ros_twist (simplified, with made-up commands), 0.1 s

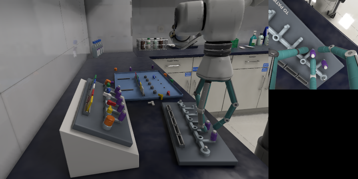R 496 -39 45, -3 3 -100, 23 97 2, 27, tips 0 -20 199, 18 10 200, -17 9 199. Base. Camera 868 217 326, -43 -82 -38, -88 47 -2

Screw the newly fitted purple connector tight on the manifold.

twist: {linear: {x: -0.010, y: 0.000, z: 0.050}, angular: {x: -0.09, y: -0.15, z: 0.26}}
gripper: {position: 0.027}
thumb: {thumb_x: 0.000, thumb_y: 0.000, thumb_z: 0.000}
index: {index_x: 0.000, index_y: 0.000, index_z: 0.000}
middle: {middle_x: 0.000, middle_y: 0.000, middle_z: 0.000}
cmd_vel: {linear: {x: 0.000, y: 0.000}, angular: {z: 0.00}}
